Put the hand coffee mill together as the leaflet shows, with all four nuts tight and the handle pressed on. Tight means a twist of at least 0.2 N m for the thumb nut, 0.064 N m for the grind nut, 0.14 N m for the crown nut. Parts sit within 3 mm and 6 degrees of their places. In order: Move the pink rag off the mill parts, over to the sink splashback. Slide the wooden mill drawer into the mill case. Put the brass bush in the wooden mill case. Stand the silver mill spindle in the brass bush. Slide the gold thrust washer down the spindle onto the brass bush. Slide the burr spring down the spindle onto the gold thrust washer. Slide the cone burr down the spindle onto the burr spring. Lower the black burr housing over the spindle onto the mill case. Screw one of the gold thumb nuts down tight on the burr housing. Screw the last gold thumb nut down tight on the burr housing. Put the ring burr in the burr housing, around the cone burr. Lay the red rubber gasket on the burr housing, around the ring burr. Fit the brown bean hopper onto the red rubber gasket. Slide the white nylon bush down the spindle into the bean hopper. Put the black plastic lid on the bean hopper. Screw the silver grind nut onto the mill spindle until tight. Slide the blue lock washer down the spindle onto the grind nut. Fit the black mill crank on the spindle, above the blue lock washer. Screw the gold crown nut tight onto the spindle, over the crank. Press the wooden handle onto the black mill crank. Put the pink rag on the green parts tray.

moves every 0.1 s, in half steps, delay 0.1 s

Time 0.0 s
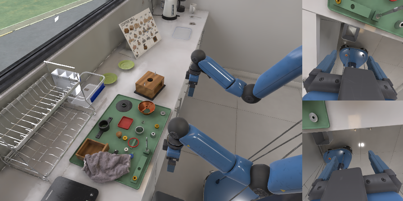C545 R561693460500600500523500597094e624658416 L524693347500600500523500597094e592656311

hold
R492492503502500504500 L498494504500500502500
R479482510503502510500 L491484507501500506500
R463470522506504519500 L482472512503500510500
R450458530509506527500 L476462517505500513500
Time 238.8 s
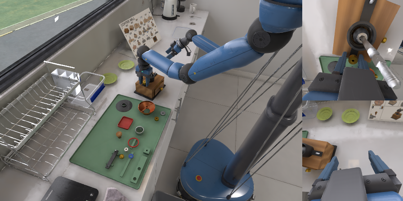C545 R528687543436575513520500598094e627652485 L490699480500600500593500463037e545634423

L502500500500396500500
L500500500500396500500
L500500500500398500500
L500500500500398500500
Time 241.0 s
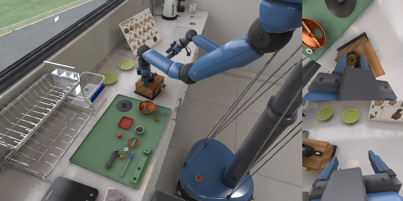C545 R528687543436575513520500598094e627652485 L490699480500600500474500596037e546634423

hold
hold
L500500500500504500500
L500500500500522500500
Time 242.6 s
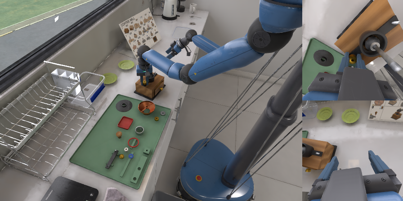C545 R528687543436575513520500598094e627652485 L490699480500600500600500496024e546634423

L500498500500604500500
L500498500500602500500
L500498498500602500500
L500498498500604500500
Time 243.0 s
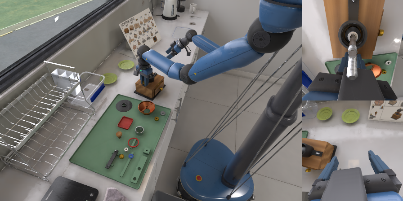C545 R528687543436575513520500598094e627652485 L491699480500600500568500427024e546634423

L502498498500604500500
L500498498500602500500
L500498498500598500500
L500498498500582500500
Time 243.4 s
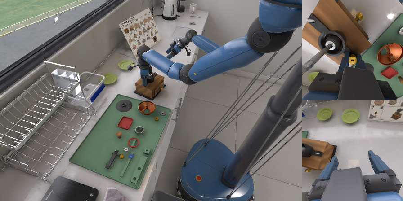C545 R528687543436575513520500598094e627652485 L491699480500600500497500400024e546634423

L500498498500558500500
L500498498500532500500
hold
hold
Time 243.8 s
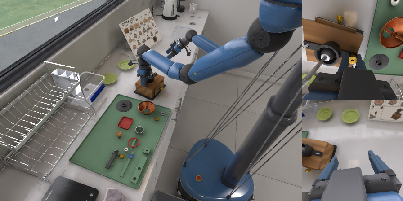C545 R528687543436575513520500598094e627652485 L491699480500600500453500412024e546634423

L500498498500498500514
L500498498500500500513
hold
hold
L500498498500498500500
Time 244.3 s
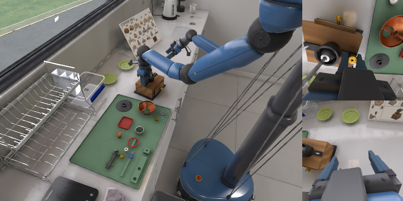C545 R528687543436575513520500598094e627652485 L491699480500600500452500412033e546634423

hold
L502500500500496500500
L502500502500478500500
L500500502500456500500
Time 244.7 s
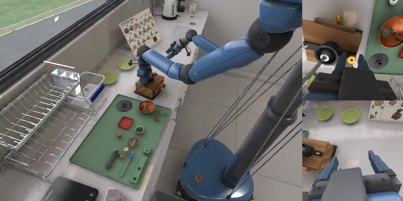C545 R528687543436575513520500598094e627652485 L491699480500600500454500411037e546634422

L500500500500428500500
L502500498500408500500
L502498498500400500500
L500498500500398500500
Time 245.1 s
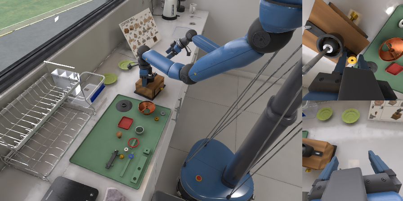C545 R528687543436575513520500598094e627652485 L491699480500600500502500400037e546634423

L500500500500398500500
L500500500500398500500
L500500500500396500500
L500498500500396500500
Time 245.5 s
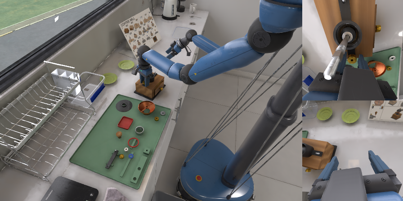C545 R528687543436575513520500598094e627652485 L491699480500600500578500438037e546634422

L500498500500398500500
L500500500500398500500
L500500500500398500500
L502498500500398500500
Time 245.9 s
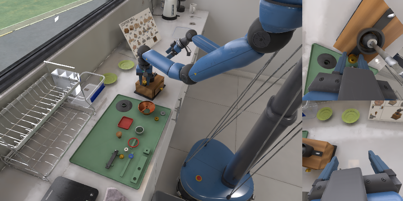C545 R528687543436575513520500598094e627652485 L490699480500600500599500511037e546634423

L502498500500396500500
L500500500500396500500
L500500500500398500500
L500498500500398500500
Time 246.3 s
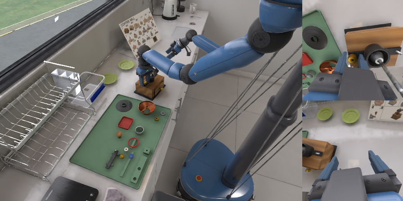C545 R528687543436575513520500598094e627652485 L490699480499600500563500578037e546634423

L500500500500398500500
L500500500500400500500
L502500498502418500500
L502498498502442500500
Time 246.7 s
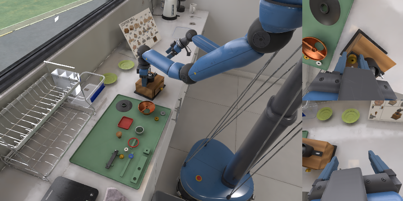C545 R528687543436575513520500598094e627652485 L490699480500600499501501600037e546634423

L500500500500470500500
L500498500
hold
L500500500500500500500
